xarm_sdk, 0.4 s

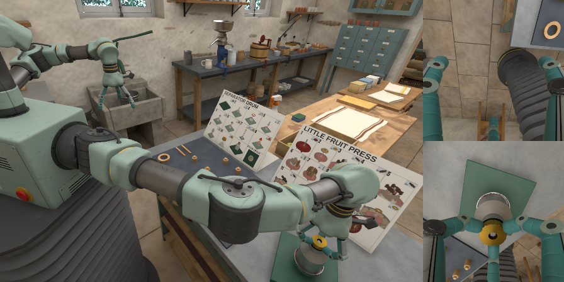R 119 -803 997, 0 0 -100, -92 39 0, 32, tips 0 -25 132, 20 11 132, -21 12 132. L 496 91 1125, 0 0 -100, 0 -100 0, 142, tips 0 82 147, 71 -41 147, -71 -41 147. Base. Camera -293 -593 1550, 81 22 -55, 28 -96 4
right.set_servo_cartesian([119.5, -803.4, 996.9, -180.0, -0.2, -112.8])
right.set_gripper_position(190)
right.move_thumb(0.0, -24.7, 131.8)
right.move_index(20.1, 11.4, 131.7)
right.move_middle(-20.5, 12.1, 132.0)
left.set_servo_cartesian([495.9, 90.7, 1124.7, -179.9, 0.1, 0.1])
left.set_gripper_position(850)
left.move_thumb(0.0, 82.0, 146.6)
left.move_index(71.1, -41.0, 146.5)
left.move_middle(-71.1, -41.0, 146.5)
base.move(0.0, 0.0, 0.0)

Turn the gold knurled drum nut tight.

right.set_servo_cartesian([120.0, -804.1, 997.0, -180.1, -0.3, -167.1])
right.set_gripper_position(103)
right.move_thumb(0.0, -16.7, 127.4)
right.move_index(8.1, 5.2, 124.3)
right.move_middle(-7.7, 4.2, 124.3)
left.set_servo_cartesian([496.0, 90.4, 1125.1, -179.9, 0.0, 0.1])
base.move(-0.1, -0.1, 0.0)
